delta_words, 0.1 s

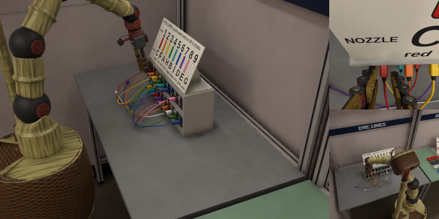R -116 723 1573, 17 98 7, 38 0 -93, 24. Base. Camera 1737, -1 52 85, 100 3 0

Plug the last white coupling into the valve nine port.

R left 1 up 2 near 1 B500500500
